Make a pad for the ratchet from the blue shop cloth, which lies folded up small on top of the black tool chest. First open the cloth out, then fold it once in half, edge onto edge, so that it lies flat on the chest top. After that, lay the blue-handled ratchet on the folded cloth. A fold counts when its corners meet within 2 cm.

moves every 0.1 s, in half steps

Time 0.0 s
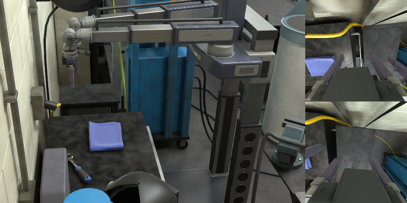C530 R411746752500600500483500599080e435683762 L412746712500600500483500598080e437683717

R502498501 L502498501
R511498490496486498500 L505498483500506500500
R526496470493462497495 L513498455500514500495
R544496449488436497500 L519498423500522500500
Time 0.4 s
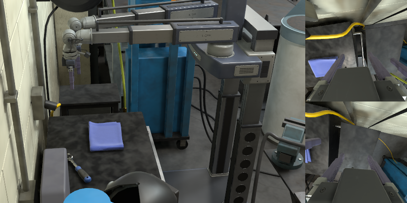C530 R415746748502600497466503594075e436683761 L414746707500600500489500599075e438683713

R558494434484416497496 L525498399500530500496
R565494426478406499500 L527498385500534500500
R568492421477402503497 L528498381500536500497
R564490423476404505500 L527498383500536500500
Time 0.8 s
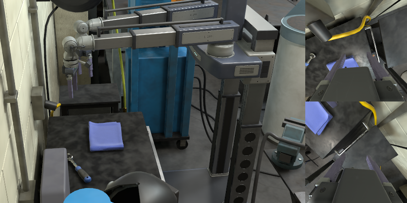C530 R427745732507599485416514552068e444683755 L419746683500600501513499599068e442683694

R567488422473404506497 L527496383500536500497
R566488424472404509500 L527498383500534500500
R567486422470404513496 L527498383497534501496
R566484424469406517500 L527496383497536501500
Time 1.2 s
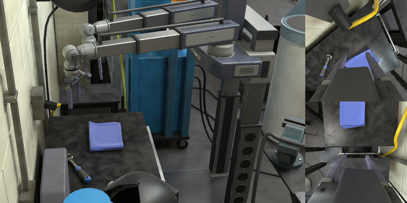C530 R441743716514595474402511485061e452683747 L424746659500600500537500593061e446683672

R566482424465406520497 L527496383498536499497
R566480424464408521500 L527496383500536500500
R563480425465410524497 L527496385500534500497
R563480425464412528500 L527496383500534500500
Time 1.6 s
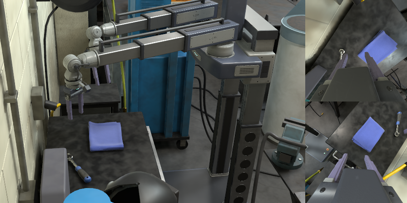C530 R454740700521590462432486428055e460683740 L429746634500600501559499581055e450683650

R565478426460412531496 L527496385498536499497
R565476428460416532500 L527496389497534501500
R561474431460420532500 L525496393497534501500
R552478442465434530500 L522496409500528500500
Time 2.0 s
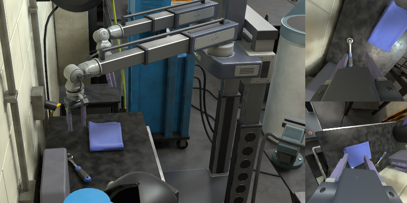C530 R466735685526584452487454412051e468683733 L434746611500600500577500564052e454683630

R539482456472450525500 L518496429500522500500
R524488476483470514500 L511496459500512500500
R510492491 L505496485498506499497
L500496500498502499497
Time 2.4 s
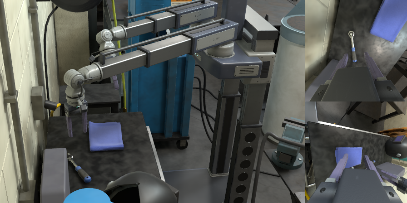C530 R470734680528581448508445417051e472683729 L436746603500600500582500557052e455683620

L500496504500500500497
L501496503500500500497
hold
hold
hold
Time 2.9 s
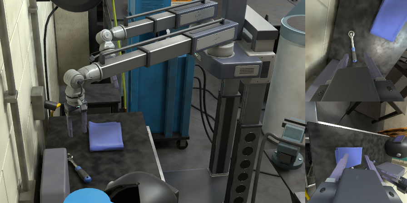C530 R470734680528581448507445417051e472683729 L436746603500600500582500557049e455683620

hold
R503496503
R502496505
R501496507
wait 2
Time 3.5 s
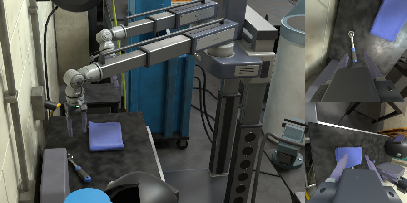C530 R470734680528581448507444417051e472683730 L436746603500600500582500557049e455683620

hold
R503498503499500502500 L485496494497498503500
L473496488496498505500
L475496491
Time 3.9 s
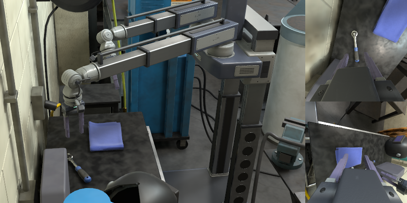C530 R471734680527581448507444417051e472683730 L433746601498600499582502558049e453683619

hold
R501496503
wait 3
R501498503
R501504503e498508499 L501504503e502508501
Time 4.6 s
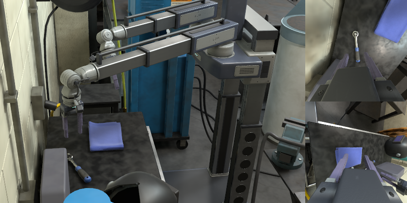C530 R471734680527581448507444417051e472683730 L432746601498600499581502558049e452683619

R501516503e498520499 L501516503e502520501
R501532503e498534499 L501530503e502534501
R501544503e499542497 L501544503e502542501
R501554503e501546494 L501554503e500546500
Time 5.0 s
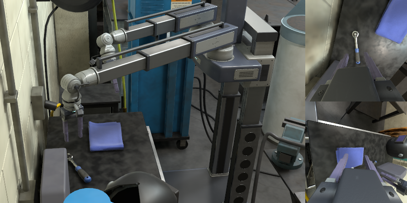C530 R471740680527581448507445417051e472689730 L432752601498600499581502558049e452689619

R501558503e501548494 L501558503e500548500
R501556503e501548494 L501558503e500548500
R503550503e498546499 L501554503e502546501
R502550505e498546499 L503556503e502546501
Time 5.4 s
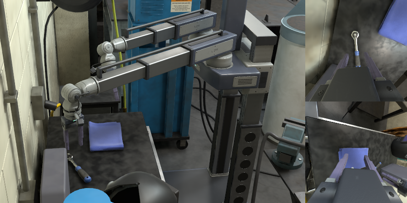C530 R471750680527582449508446416051e473699729 L432762601498600499581502558049e452699618

R500552504e498546499 L503556503e502546501
R501550503e498546499 L501554503e500546500
R501550503e498546499 L501554503e500546500
R501550503e499546497 L501556503e500546500
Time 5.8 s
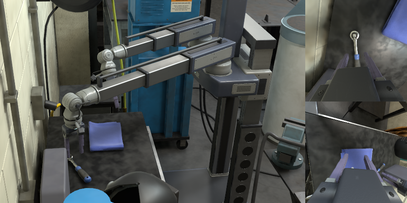C530 R471760680527582449508446416051e473709729 L432772601498600499581502558049e452709618

R501546503e497546501 L501550503e499546502
R501536503e496546505 L501542503e499546502
R501522503e497528503 L501524503e501528503
hold
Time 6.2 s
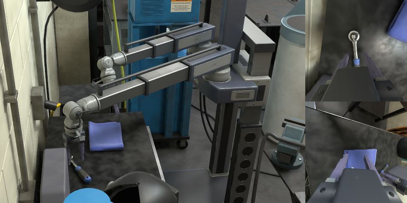C530 R471769680528581448507444417051e472718730 L432781601498600499581502558049e452718619

hold
L501496503
R501506503e498510499 L501506503e500510500
R501520503e498524499 L501520503e500524500
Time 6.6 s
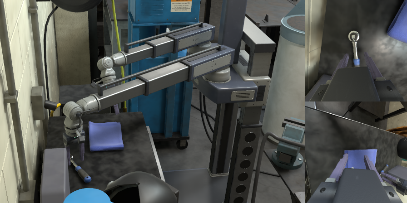C530 R471769680527581448507444417051e472718730 L432781601498600499581502558049e452718619

R501532503e498536499 L501532503e500536500
R501530503e498534499 L501530503e500534500
R501518503e498520499 L501518503e500520500
L501502503
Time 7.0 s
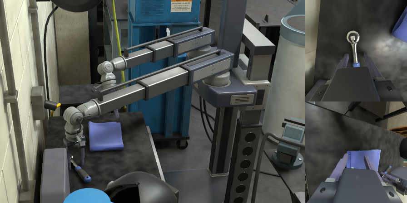C530 R471774680527581448507444417051e472723730 L432786601498600499581502558049e452723618

R499498502 L499498502
L501498503
R501498503
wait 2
L501496503
R501494503 L501494503
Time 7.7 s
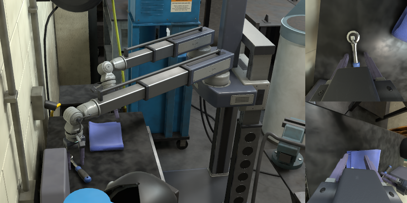C530 R471774680527581448507444417051e472723730 L432786601498600499581502558049e452723618

R501492503 L501490503
R501492503
hold
hold
L501496503500500500460
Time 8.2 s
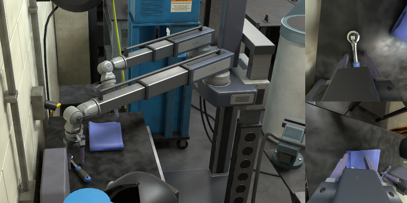C530 R471774680527581448507444417051e472723730 L432786601498600499581502558049e452723619

L501496503500500500460
L501496503500500500460
L501496503500500500460
L501496503500500500465
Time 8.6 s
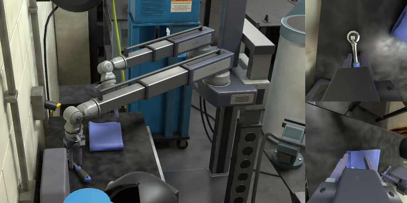C530 R471774680527581448507444417051e472723730 L432786601498600499582502558021e452723618

hold
hold
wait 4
R501496503
R501486503e500490500 L501486503e500490500
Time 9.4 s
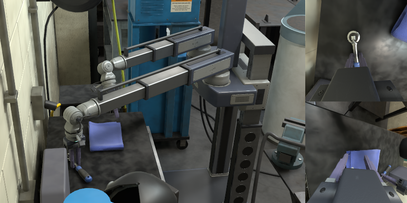C530 R471774680527581448507444417051e472723730 L432786601498600499582502558015e452723618

R501472503e500474500 L501470503e500474500
R503458503e500462500 L501458503e500462500
R503460503e500464500 L503458503e500464500
R501474503e500478500 L503472503e500478500
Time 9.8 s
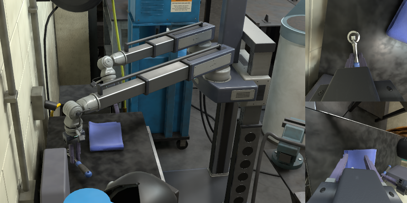C530 R471767680527581448507444417051e472717730 L432779601498600499582502558015e452717618

hold
hold
hold
hold
L498494505500502500500
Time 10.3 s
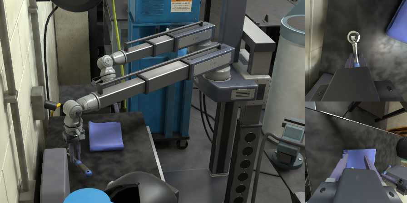C530 R471767680527581448507444417051e472716730 L432779601498600499581502558015e452716619

L484494526500510500500
L467494549500520500500
L449494571500530500500
L439494585499536502500
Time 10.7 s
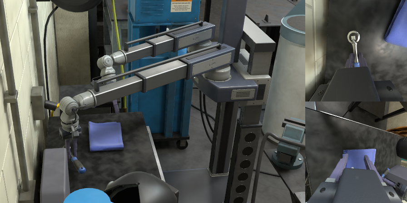C530 R470766680527581448507444417051e472716730 L426779609499600499588502547015e447716626

L436494592499540502500
L441494585500538500500
L452494569500530500500
L465496550500520500500
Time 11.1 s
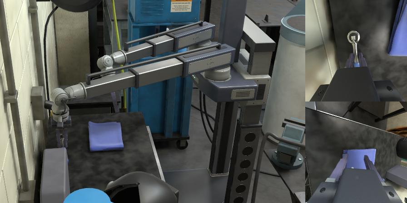C530 R471766680527581448507444417051e472716730 L414779626498600499597502523015e436716640

L481494529499512502500
L495494511
hold
hold
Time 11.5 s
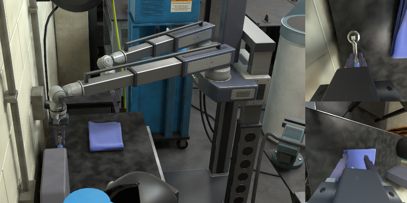C530 R470766680527581448507444417051e472716730 L411779629497600499598503518015e434716643

hold
R503502503 L501500503
R503514503e500518500 L501512503e499518497
R501528503e500532500 L501526503e498532499
R501534503e500538500 L501534503e498538499
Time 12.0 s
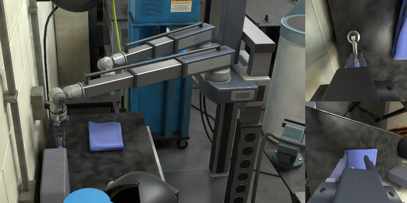C530 R471770680527581448507444417051e472719730 L411782629497600499598503518015e434719643

R501528503e500532500 L501526503e498532499
Re500516500 L501510503e499516497
hold
L503494503
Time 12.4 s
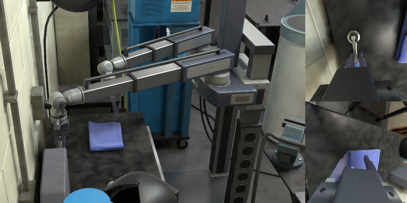C530 R471773680527581448507444417051e472723730 L411786629497600499598503518015e434723643

hold
hold
L501496503500500500535
hold
hold
